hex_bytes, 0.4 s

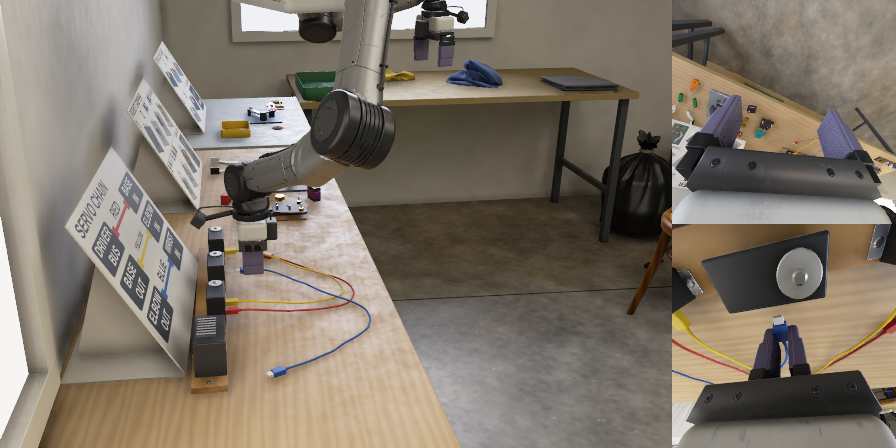R -159 600 1295, 0 100 0, -15 0 99, 13. L 243 293 1865, 0 100 0, 46 0 -89, 94. Base. Camera 1475, 0 37 93, 100 0 0

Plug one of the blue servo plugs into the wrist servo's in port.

81A827851802800809EFE800800800800800800000800800800
